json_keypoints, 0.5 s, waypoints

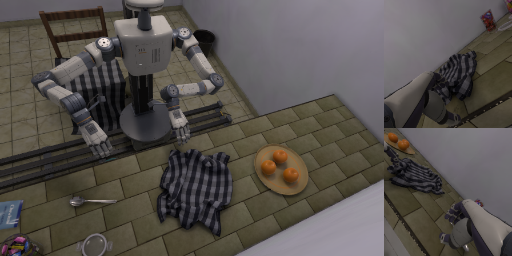R 625 -355 146, 19 7 -98, 92 33 21, 35, tips 15 22 125, 21 71 125, 4 72 125, -12 73 122, -27 75 109. L 633 -24 72, 38 0 -93, -93 0 -38, 77, tips 15 -1 125, 21 -93 125, 4 -93 125, -12 -94 122, -28 -94 107. Camera 1170 -318 1044, -48 33 -82, 40 91 13
{"right": {"points": [601.6, -363.4, 263.5, 599.7, -364.0, 140.4, 650.1, -345.9, 151.7], "thumb": [15.0, 21.8, 124.6], "index": [21.0, 71.5, 125.3], "middle": [4.1, 71.6, 125.4], "ring": [-12.4, 72.5, 121.8], "little": [-27.1, 74.5, 109.2]}, "left": {"points": [587.6, -23.4, 183.4, 587.7, -23.6, 53.9, 677.8, -23.9, 90.5], "thumb": [15.2, -1.0, 124.9], "index": [21.2, -93.0, 125.0], "middle": [4.1, -93.3, 125.3], "ring": [-12.4, -93.6, 121.7], "little": [-27.5, -94.4, 107.3]}}

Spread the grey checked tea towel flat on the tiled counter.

{"right": {"points": [601.8, -363.5, 239.3, 600.0, -364.1, 116.2, 650.2, -346.0, 127.5], "thumb": [15.2, 22.4, 124.9], "index": [20.9, 70.7, 125.5], "middle": [4.1, 71.1, 124.9], "ring": [-12.5, 73.2, 121.7], "little": [-27.1, 74.7, 109.2]}, "left": {"points": [587.9, -23.3, 159.1, 587.8, -23.4, 29.6, 678.2, -23.7, 66.2], "thumb": [15.3, -0.3, 124.8], "index": [21.4, -93.1, 125.5], "middle": [4.1, -93.6, 125.3], "ring": [-12.5, -93.4, 121.7], "little": [-27.4, -94.7, 107.0]}}
